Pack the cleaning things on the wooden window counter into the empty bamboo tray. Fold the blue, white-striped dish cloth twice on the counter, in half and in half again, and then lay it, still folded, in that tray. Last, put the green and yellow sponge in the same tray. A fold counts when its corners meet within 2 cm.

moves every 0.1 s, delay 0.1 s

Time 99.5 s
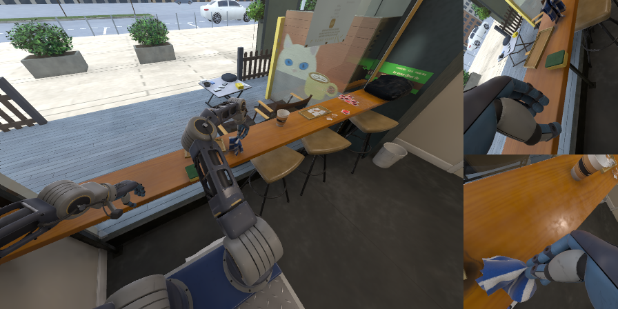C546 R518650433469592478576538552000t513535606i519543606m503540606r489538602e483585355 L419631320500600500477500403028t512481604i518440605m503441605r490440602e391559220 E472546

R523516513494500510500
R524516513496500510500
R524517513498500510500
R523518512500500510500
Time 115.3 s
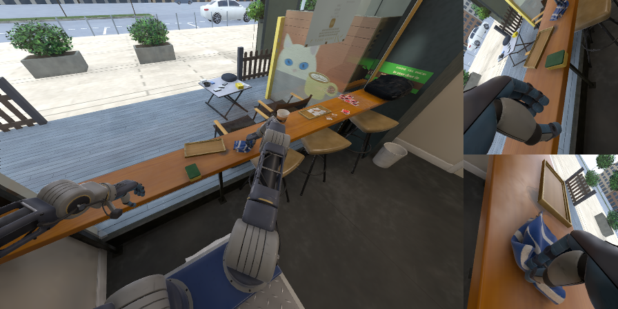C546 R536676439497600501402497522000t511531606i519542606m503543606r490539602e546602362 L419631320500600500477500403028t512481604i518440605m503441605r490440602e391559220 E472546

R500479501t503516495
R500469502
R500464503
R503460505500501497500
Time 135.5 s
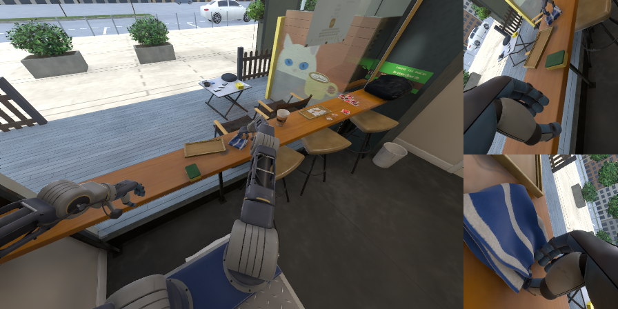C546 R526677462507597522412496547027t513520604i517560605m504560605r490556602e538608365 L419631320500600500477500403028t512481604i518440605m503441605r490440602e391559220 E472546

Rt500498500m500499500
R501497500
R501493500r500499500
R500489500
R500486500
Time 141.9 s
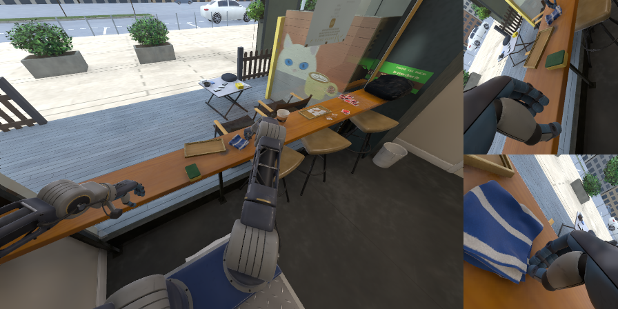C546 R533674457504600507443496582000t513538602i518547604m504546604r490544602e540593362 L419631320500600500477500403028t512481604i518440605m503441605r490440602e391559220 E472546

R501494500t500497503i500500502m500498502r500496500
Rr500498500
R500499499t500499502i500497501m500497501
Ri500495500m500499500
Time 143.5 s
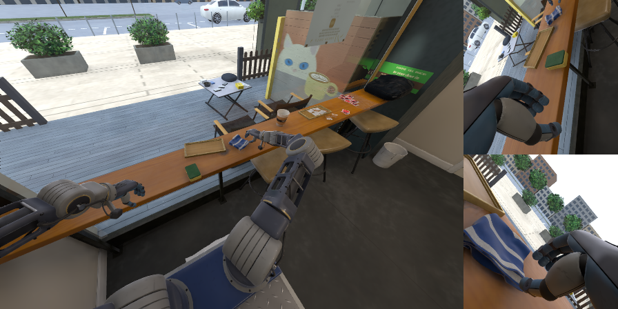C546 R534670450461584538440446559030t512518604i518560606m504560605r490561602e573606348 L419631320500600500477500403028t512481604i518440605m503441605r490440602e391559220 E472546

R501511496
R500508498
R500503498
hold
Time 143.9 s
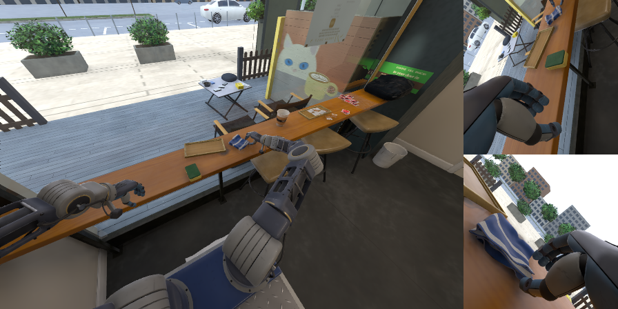C546 R533673449458582540441443556030t512518604i518560606m504560605r490561602e574611347 L419631320500600500477500403028t512481604i518440605m503441605r490440602e391559220 E472546

hold
R500500502
R500501505
R498501505
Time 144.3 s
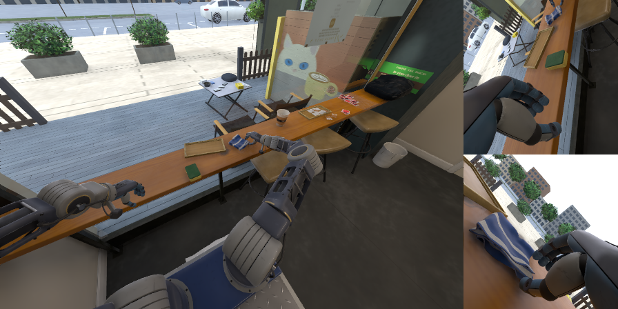C546 R533674450458582539441443556030t512518604i518560606m504560605r490561602e574611348 L419631320500600500477500403028t512481604i518440605m503441605r490440602e391559220 E472546

R496500504
R496499503
R497499503
hold
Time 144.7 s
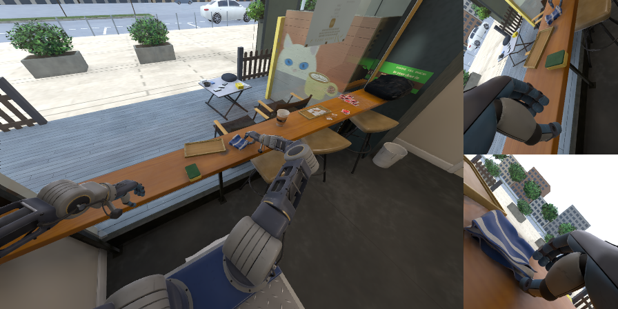C546 R532674452458582539441443557030t512518604i518560606m504560605r490561602e571612350 L419631320500600500477500403028t512481604i518440605m503441605r490440602e391559220 E472546

R499498500
R500498499
hold
R500499499t500505500i500493499m500496500r500495500
hold
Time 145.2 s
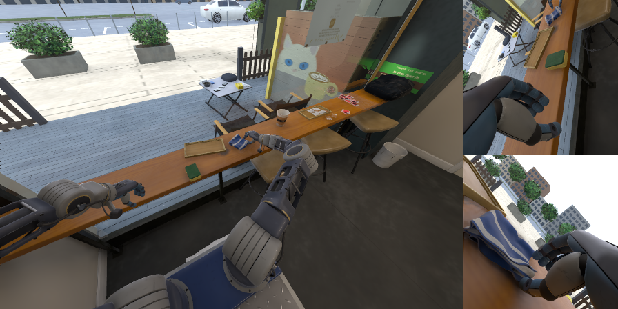C546 R532674452458582539441443556030t512518604i518560606m504560605r490561602e571612350 L419631320500600500477500403028t512481604i518440605m503441605r490440602e391559220 E472546

Ri500494500m500496500r500495500
Rt500504500i500496500m500496500r500495500
Ri500496500m500496500r500495500
Rt500503500i500495500m500496500r500495500
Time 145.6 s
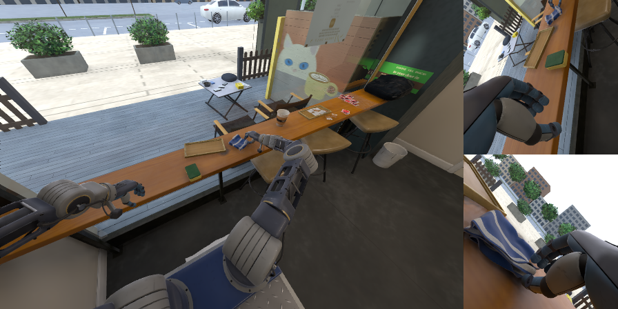C546 R532674452458582539441443556017t513524604i518552605m504555605r489554602e571612350 L419631320500600500477500403028t512481604i518440605m503441605r490440602e391559220 E472546

Rt500503500i500495500m500496500r500495500
Rt500504500i500495500m500496500r500495500
Rt500504500i500495500m500496500r500495500
Rt500504500i500495500m500495500r500495500
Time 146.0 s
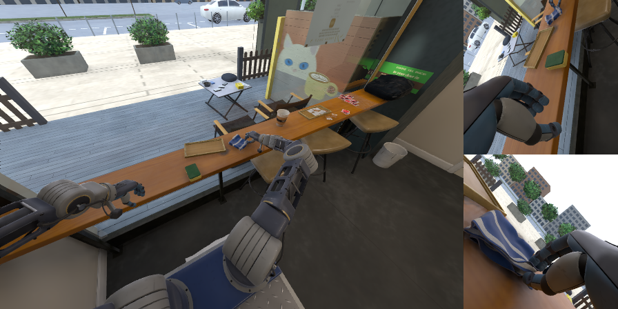C546 R532674452458582539441443556008t513528604i518546605m504550605r489548602e571612350 L419631320500600500477500403028t512481604i518440605m503441605r490440602e391559220 E472546

Rt500504500i500495499m500495500r500495500
Rt500504500i500494499m500495500r500494500
Rt500505500m500495500r500494500
Rt500506500i500495499m500495500
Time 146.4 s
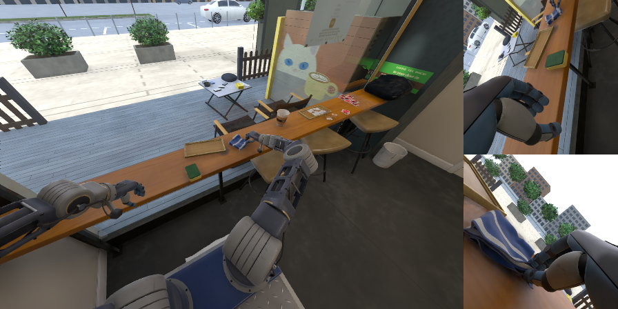C546 R532674452458582539441443556001t513530605i518543606m504545605r489542603e571612350 L419631320500600500477500403028t512481604i518440605m503441605r490440602e391559220 E472546

Rt500507500m500494500
Rt500507498i499497499m500498499
Rt501513496i499493497m500496498
Rt502517494i498491496m500496498
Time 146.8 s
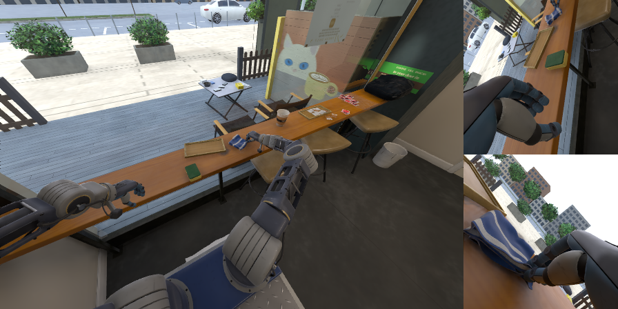C546 R532674452458582539441443556000t512531606i518542605m503540606r489538602e571612350 L419631320500600500477500403028t512481604i518440605m503441605r490440602e391559220 E472546

hold
Rt502515495
hold
hold
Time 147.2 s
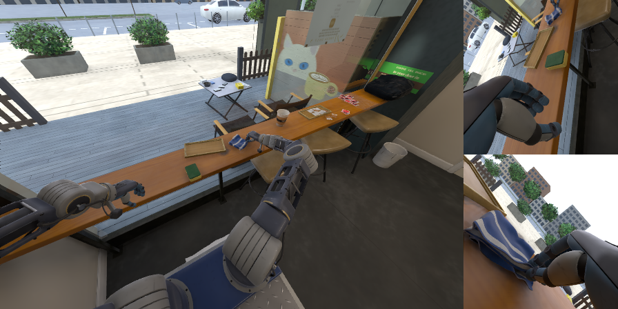C546 R532674452458582539441443556000t511533605i517543606m503538605r489538602e571612350 L419631320500600500477500403028t512481604i518440605m503441605r490440602e391559220 E472546

R501495501
R501491502
R502490505
R502493507
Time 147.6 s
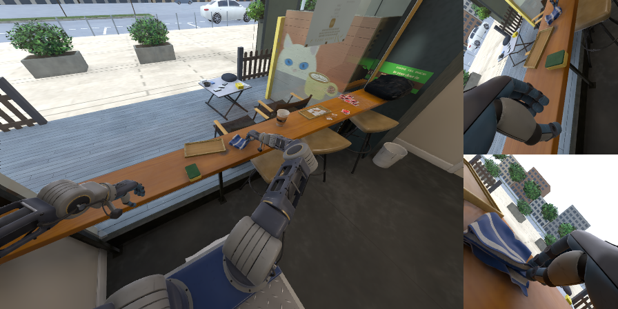C546 R532671454458582539441443556000t511533605i517543606m503538605r489538602e570611351 L419631320500600500477500403028t512481604i518440605m503441605r490440602e391559220 E472546

R502497508
R502501508
R501505506
R500507503
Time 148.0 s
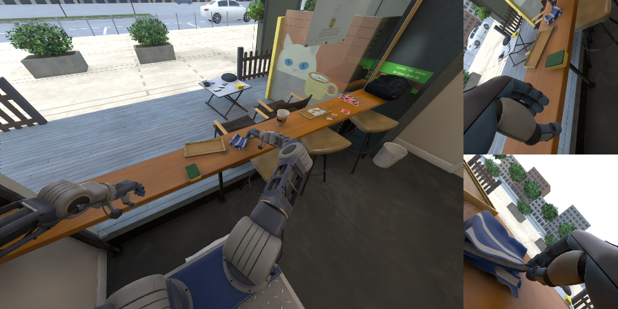C546 R533672457458582539441443556000t511534605i517543606m503538605r489538602e566614353 L419631320500600500477500403028t512481604i518440605m503441605r490440602e391559220 E472546

R499505500
hold
hold
hold
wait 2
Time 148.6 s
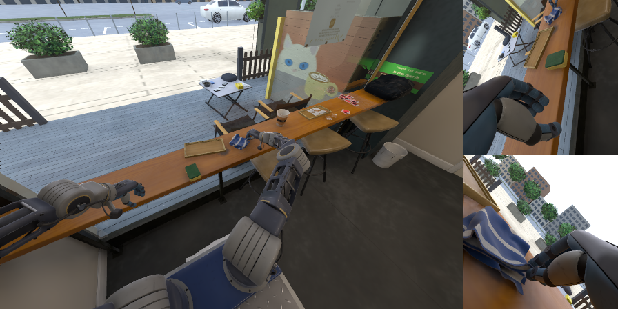C546 R532674458458582539441443556000t511534605i517543606m503538605r489538602e566615354 L419631320500600500477500403028t512481604i518440605m503441605r490440602e391559220 E472546

R501498500
hold
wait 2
R499498497
R498497495
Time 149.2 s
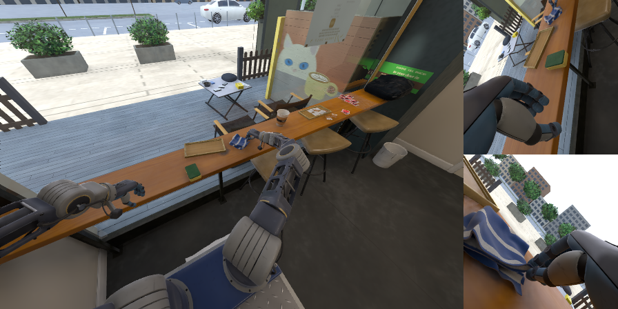C546 R532673457458582539441443557000t511534605i517543606m503538605r489538602e566615354 L419631320500600500477500403028t512481604i518440605m503441605r490440602e391559220 E472546

R498498494
R498500495
hold
hold
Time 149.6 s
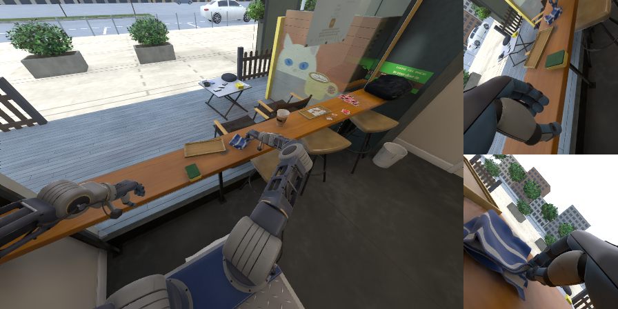C546 R532673456458582539441443556000t511534605i517543606m503538605r489538602e567614352 L419631320500600500477500403028t512481604i518440605m503441605r490440602e391559220 E472546

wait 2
Rt502511496i500492497m500501499r500502500
Rt502501499i501502500m500507501r499509501
Rt502492499i500507499m500513501r499517502
Rt501489500i499512501m500512501r500512500
Rt501489500i499513500m500510500
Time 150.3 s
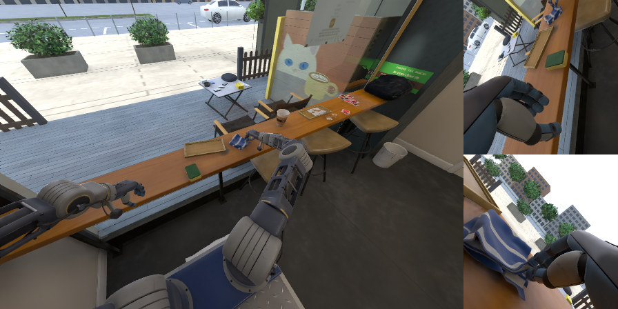C546 R532673456458582539441443556004t512530604i518547605m503547605r488550604e567614353 L419631320500600500477500403028t512481604i518440605m503441605r490440602e391559220 E472546

Rt500494500i500507500m500507500r501504498
Rt500498500i500502499
Ri500499500
Ri500499500r500501500
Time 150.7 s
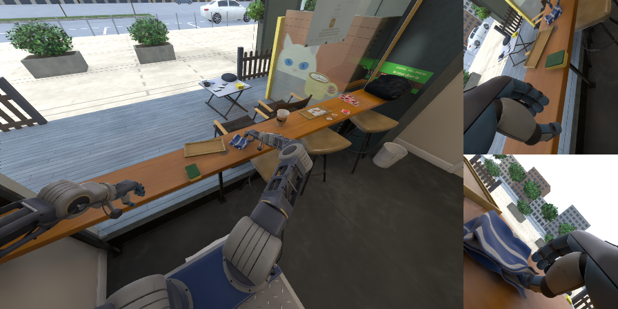C546 R532673456458582539441443556021t513522605i517556606m503556605r490556602e567614353 L419631320500600500477500403028t512481604i518440605m503441605r490440602e391559220 E472546

Rt500501500
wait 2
R502497497
R504495495
R506493494
R505492494
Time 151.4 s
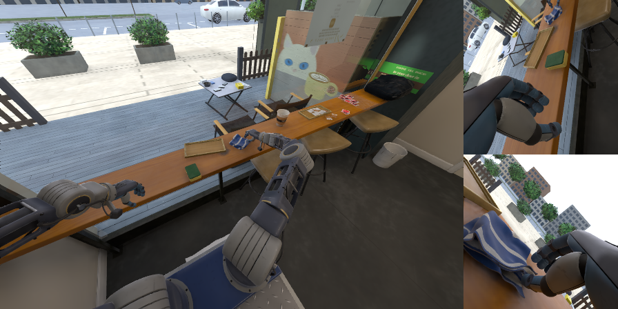C546 R532673455459582539441443557020t513523605i517556606m503556605r490556602e568613352 L419631320500600500477500403028t512481604i518440605m503441605r490440602e391559220 E472546

R505492494
R505493494
R504494495
hold
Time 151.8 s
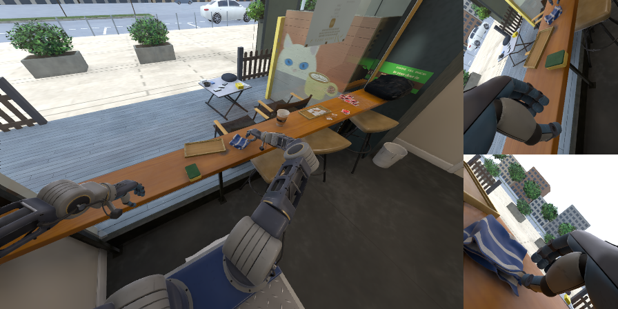C546 R535670453459582539441443557020t513523605i517556606m503556605r490556602e571609349 L419631320500600500477500403028t512481604i518440605m503441605r490440602e391559220 E472546

hold
R501499499
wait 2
R500494504495502496500
R499489508489505491500
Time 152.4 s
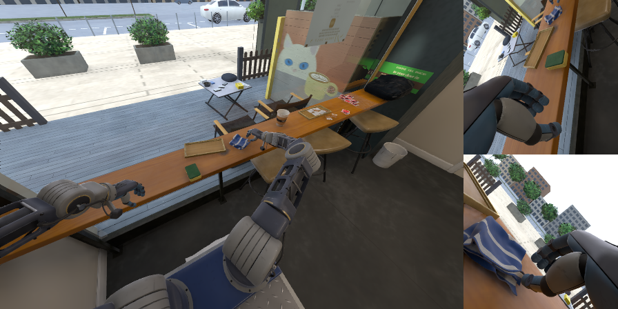C546 R535669452459583539441444557020t513523605i517556606m503556605r490556602e570607350 L419631320500600500477500403028t512481604i518440605m503441605r490440602e391559220 E472546

R498488510487506489500
R499492510488506489500
R499494509488506489500
R499496508487506489500
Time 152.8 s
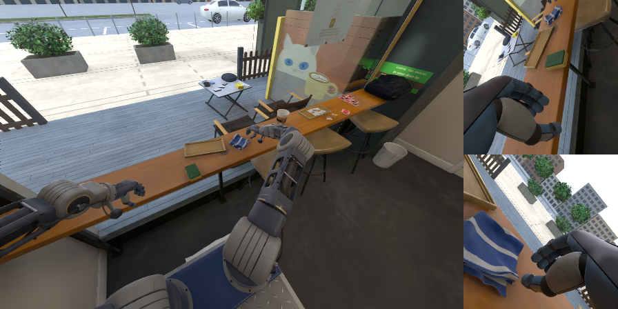C546 R535666456473592527439462569020t513523605i517556606m503556605r490556602e561598354 L419631320500600500477500403028t512481604i518440605m503441605r490440602e391559220 E472546

R499497509487506489500
R499498510488506489500
R499497510488506489500
R499497508489505490500
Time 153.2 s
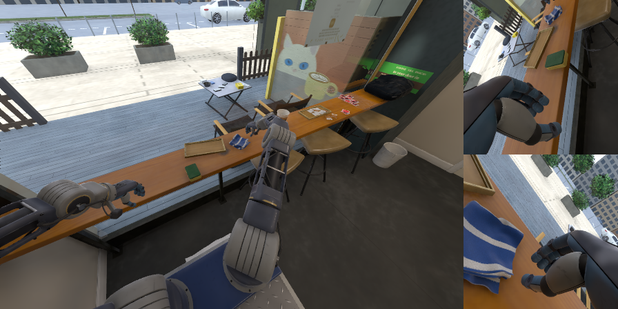C546 R535665461492599508442489581020t513523605i517556606m503556605r490556602e542598362 L419631320500600500477500403028t512481604i518440605m503441605r490440602e391559220 E472546

R498498504493503494500
hold
hold
hold
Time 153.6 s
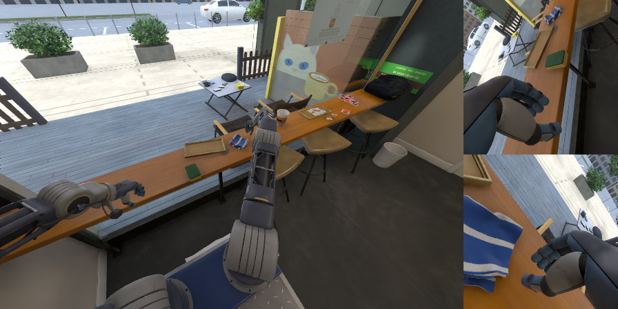C546 R535665462500600500444500583020t513523605i517556606m503556605r490556602e538602364 L419631320500600500477500403028t512481604i518440605m503441605r490440602e391559220 E472546

R501501496505498504500t500498500i500502500m500502500r500502500
R502503492510495509500
R502502490512494511500
R501502490512493511500
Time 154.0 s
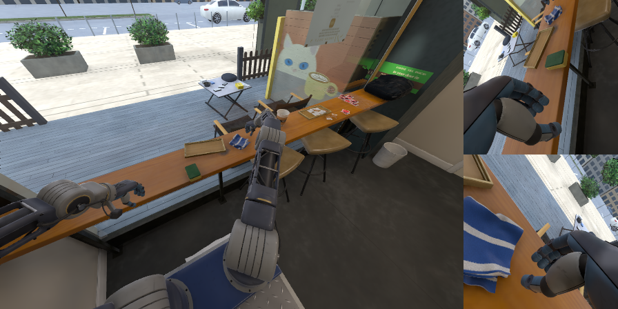C546 R535666460491599509441488580023t512522605i517557606m503557605r490557602e546597361 L419631320500600500477500403028t512481604i518440605m503441605r490440602e391559220 E472546

R501503490512493510500
R501504490512493511500
R501503490512493511500
R502503490512494511500
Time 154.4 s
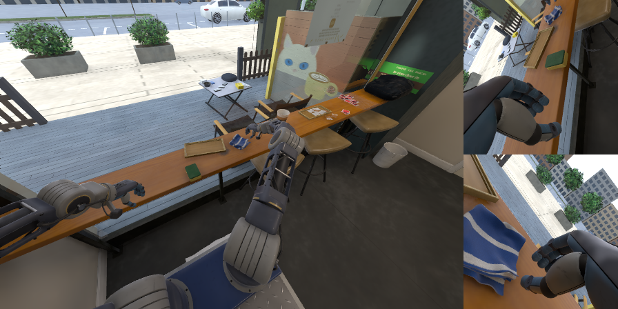C546 R535667458477595523437468571024t512521605i517557606m503558605r490558602e557599357 L419631320500600500477500403028t512481604i518440605m503441605r490440602e391559220 E472546

R501503492513494511500
R500504494512494510500
R498507497508495507500
R495509500
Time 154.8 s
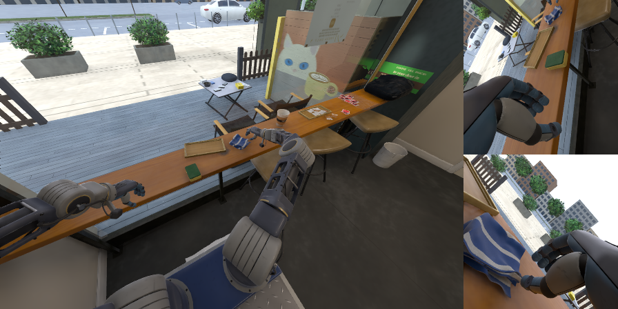C546 R534669455459583537438445556024t512521605i517557606m503558605r490558602e567611352 L419631320500600500477500403028t512481604i518440605m503441605r490440602e391559220 E472546

R494510502501499501500
R494508503
R496505502
hold
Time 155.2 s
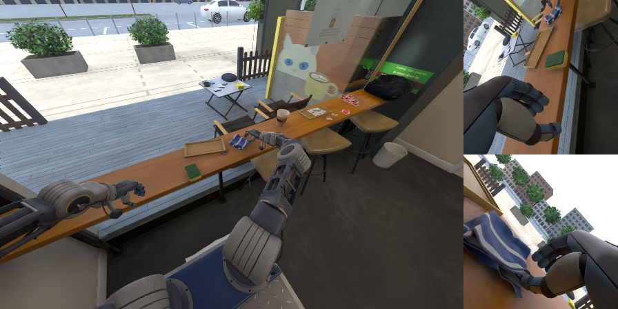C546 R532673456457582538438443554024t512521605i517557606m503558605r490558602e565615354 L419631320500600500477500403028t512481604i518440605m503441605r490440602e391559220 E472546

hold
hold
Rt500506500i500494500m500494500r500496500
R500500499
Rt500506500i500494500m500494500r500496500
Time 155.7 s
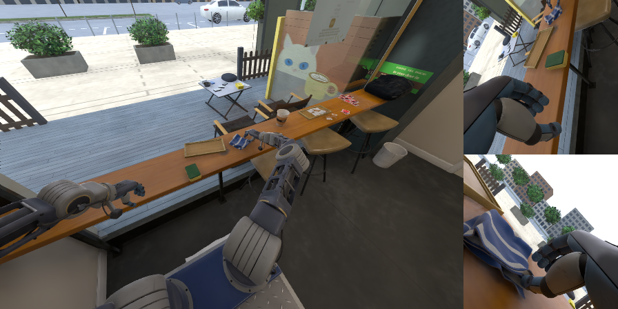C546 R532674456457582538438443554021t512522605i517556606m503557606r490557602e565615354 L419631320500600500477500403028t512481604i518440605m503441605r490440602e391559220 E472546

Rt500505500i500494500m500494500r500496500
Rt500505500i500494500m500494500r500496500
Rt500505500i500493500m500494500r500496500
Rt500505500i500493500m500494500r500496500
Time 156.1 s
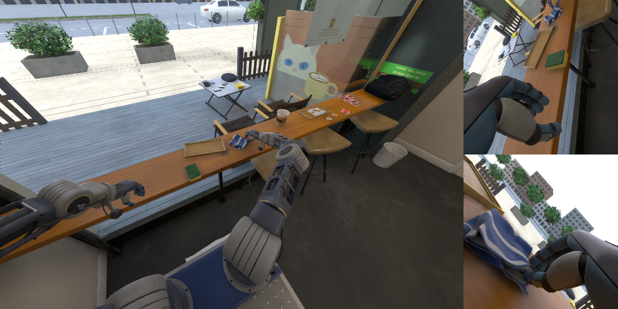C546 R532674456457582538438443554004t513530605i517547606m503547606r490551602e565616354 L419631320500600500477500403028t512481604i518440605m503441605r490440602e391559220 E472546

R501498499t500505500i500493499m500494500r500496500
R501495498t500506500i500493498m500493500r500495500
R502493496t500508499m501494499r500495500
R503494495t501508498m501497498r500492500
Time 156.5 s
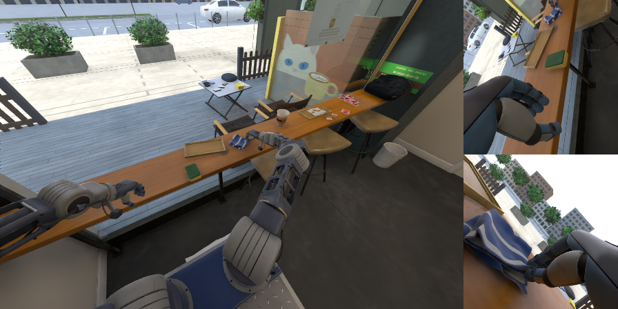C546 R532673456457582538438443554000t512531606i518543606m503541607r489546602e566614353 L419631320500600500477500403028t512481604i518440605m503441605r490440602e391559220 E472546

R503497494t501513496i499494497m501496497
R502500494t502517495i499491497m500494497
R503502495t502516495
R502502496m501494497
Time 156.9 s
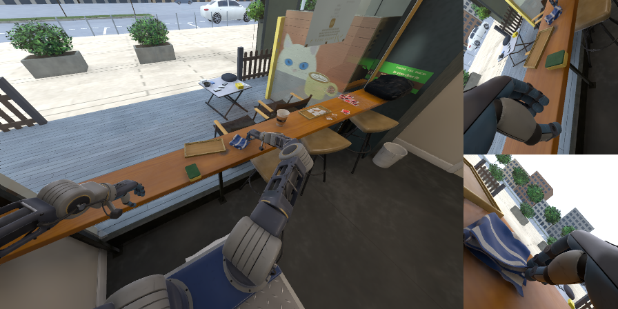C546 R533673454457582538438443554000t512533606i518542606m502542607r489539602e568613352 L419631320500600500477500403028t512481604i518440605m503441605r490440602e391559220 E472546

hold
hold
Rt501516495m501494497
Rt501515495
Rt501509497i498497499m500499498r499504501
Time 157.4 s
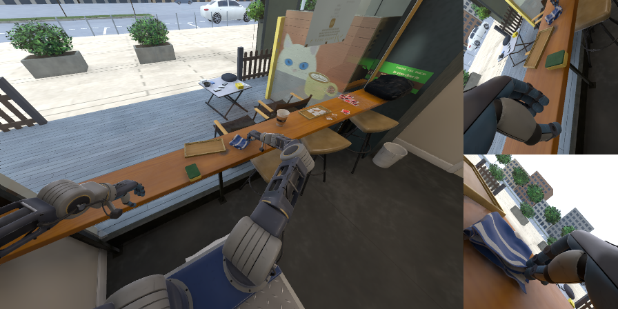C546 R533673453457582538438443554000t513533606i519542606m504542607r489538602e568613352 L419631320500600500477500403028t512481604i518440605m503441605r490440602e391559220 E472546

Rt500498498i500509501m499508498r500509501
Rt500489499i499513501m500513499r500516500
Rt500488499i499514500m500513500r500512500
Ri499507498m500509500r501506499
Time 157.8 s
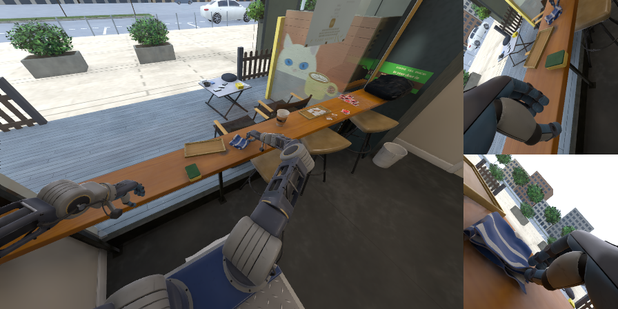C546 R533673453457582538438443554014t513526605i518552607m503553605r489552602e568613352 L419631320500600500477500403028t512481604i518440605m503441605r490440602e391559220 E472546

Ri500504499m500504500r500505500
Rt500499500m500501500
Ri500501500r500503500
hold
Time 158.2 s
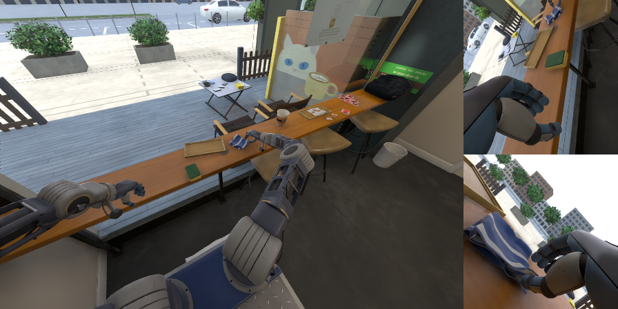C546 R533673453457582538438443554022t513522605i517556605m503557605r490557602e568613352 L419631320500600500477500403028t512481604i518440605m503441605r490440602e391559220 E472546

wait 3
R502496497
R505494495
R506492494
R506492494
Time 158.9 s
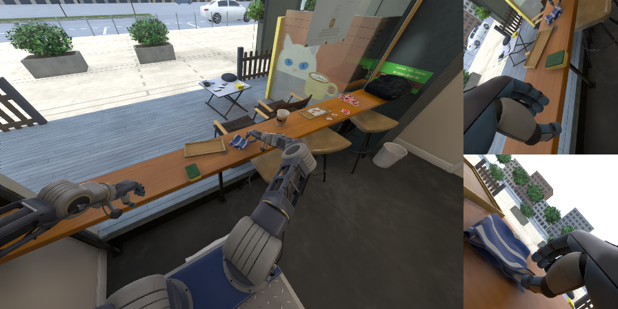C546 R535671452457582538438443554022t513522605i517556605m503557605r490557602e570611350 L419631320500600500477500403028t512481604i518440605m503441605r490440602e391559220 E472546

R506492494
R505493494e503492498
hold
R502498498
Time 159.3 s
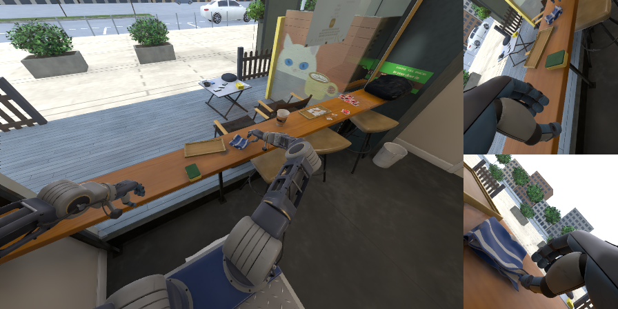C546 R537669450457582538438443554022t513522605i517556605m503557605r490557602e572609349 L419631320500600500477500403028t512481604i518440605m503441605r490440602e391559220 E472546

hold
hold
R499496504495502495500
R498492509490503491500
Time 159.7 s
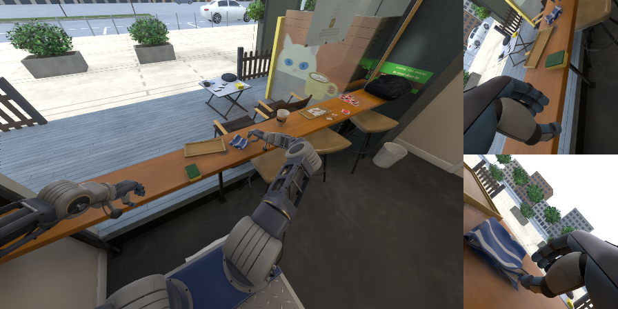C546 R537669450458583537438444555022t513522605i517556605m503557605r490557602e572608349 L419631320500600500477500403028t512481604i518440605m503441605r490440602e391559220 E472546

R496491511489503489500
R498494511489504488500
R498496510489504488500
R498498509488504488500
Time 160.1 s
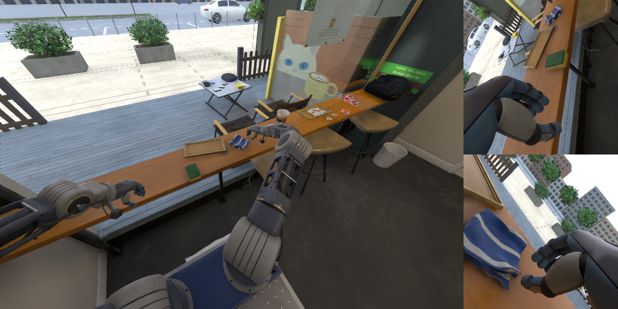C546 R536667455476595522434468567022t513522605i517556605m503557605r490557602e558599356 L419631320500600500477500403028t512481604i518440605m503441605r490440602e391559220 E472546

R498499510488504488500
R498498511489503488500
R498499510489503489500
R498500509490504490500
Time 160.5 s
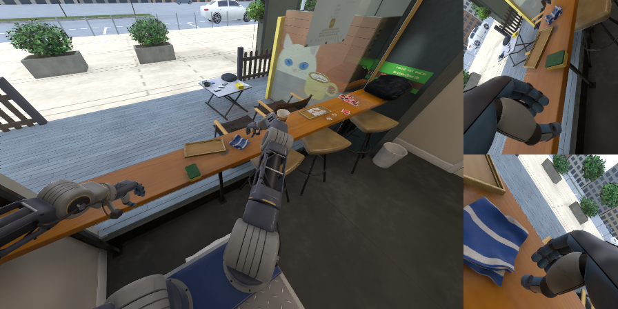C546 R536667459492599508433488574022t513522605i517556605m503557605r490557602e547600361 L419631320500600500477500403028t512481604i518440605m503441605r490440602e391559220 E472546

R498499505493503493500
hold
R500499499500500499500
hold
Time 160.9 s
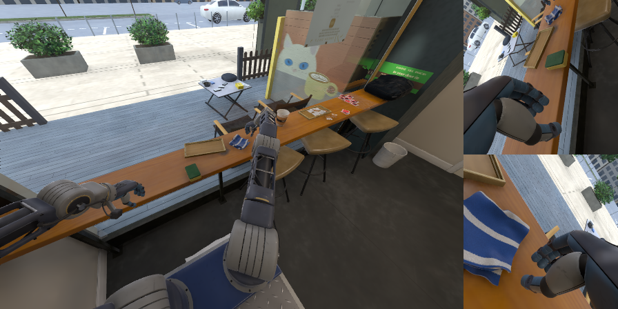C546 R536667461500600500435500576022t513522605i517556605m503557605r490557602e539610365 L419631320500600500477500403028t512481604i518440605m503441605r490440602e391559220 E472546

hold
R500499499
hold
R501500499501501500500t500502500i500498500m500499500r500497500
R501504496503503499500t501507498i500496499m500498499
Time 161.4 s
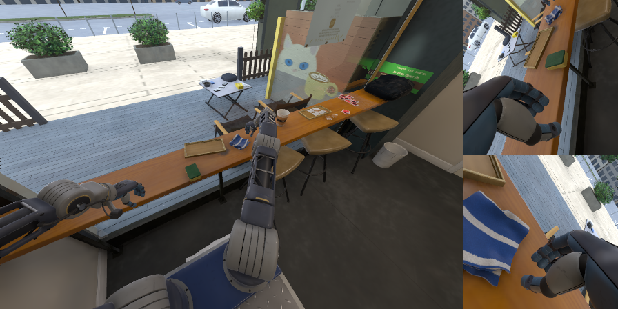C546 R536667461500600500435500576022t513522605i517556605m503557605r490557602e539609365 L419631320500600500477500403028t512481604i518440605m503441605r490440602e391559220 E472546

R500506493504505499500t500502500i500499500m500499500
R499507492505505499500t500505499i500497499m500498499
R500510493505504499500t500507498i500496499m500498499
R500511495503503499500t500498500i500501500m500500501
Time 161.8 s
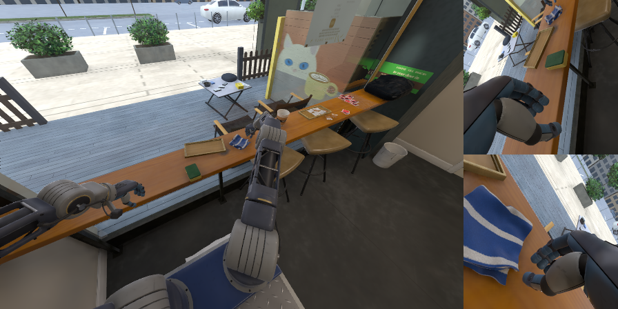C546 R536671459502600507441496580012t513529603i517552605m503554604r490554602e542596362 L419631320500600500477500403028t512481604i518440605m503441605r490440602e391559220 E472546

R500510497t500501500i500499500m500499500
R500508497t500504500i500498500m500498500
R499506495t501507498i500496499m500498499
R499504495t500496501i500502500m500500501
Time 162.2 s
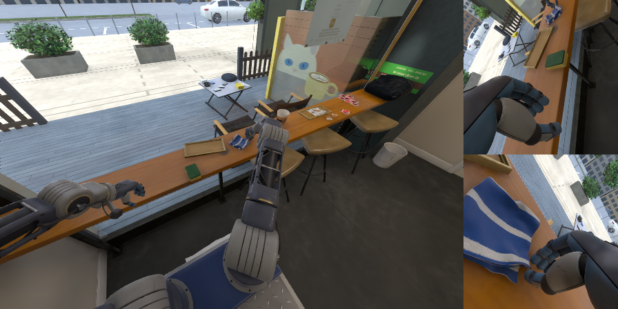C546 R535675458503600508442495581007t513532603i517550604m503553605r490554602e543596362 L419631320500600500477500403028t512481604i518440605m503441605r490440602e391559220 E472546

R499504496i500503501
R500503497
hold
hold
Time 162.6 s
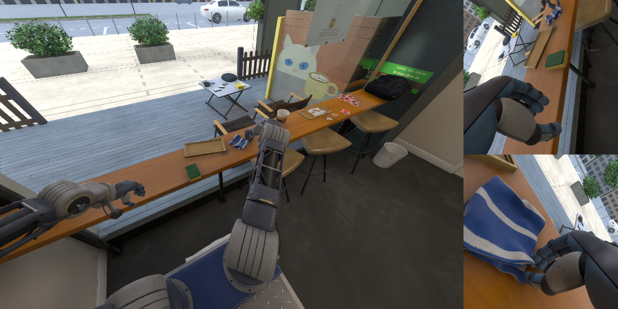C546 R535677457503600508442495581014t513527604i517553605m503554606r490554602e543595361 L419631320500600500477500403028t512481604i518440605m503441605r490440602e391559220 E472546

hold
Rt500498500
Rt500498501
hold
R500500499
Rt500499500
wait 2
R500500498t500505500i500495500m500494499r500495500
hold
R501500498t500505500i500495500m500494500r500495500
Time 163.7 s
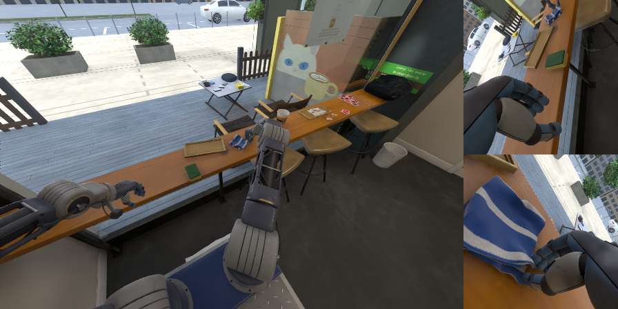C546 R535677457503600508442496581011t512527605i517551606m503551605r490552602e543595361 L419631320500600500477500403028t512481604i518440605m503441605r490440602e391559220 E472546

R502500497t500505500i500494500m500495500r500495500
R502499497t500505500i500494500m500495500r500495500
Rt500505500i500494500m500495500r500495500
R501500499t500506500i500493498m500495500r500495500
